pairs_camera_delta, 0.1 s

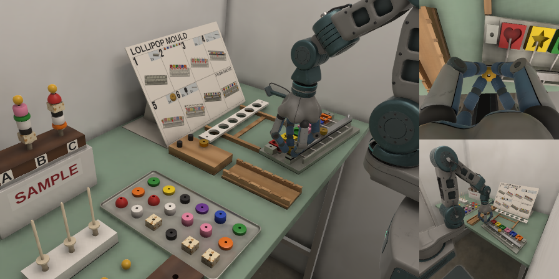R 223 21 992, -4 85 52, 99 -1 10, 19, tips 0 -19 157, 19 0 158, 0 19 157, -19 0 157. Base. Camera 1434, 4 -85 -52

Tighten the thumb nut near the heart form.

position x=+1 y=+0 z=-1 rotation rx=-0.2 ry=+3.0 rz=+1.8 grip=-15 thumb thumb_x=+0 thumb_y=+14 thumb_z=-7 index index_x=-27 index_y=-2 index_z=-16 middle middle_x=+0 middle_y=-24 middle_z=-14 ring ring_x=+25 ring_y=-2 ring_z=-14 | base forward=+0 left=+0 turn_left=+0.0
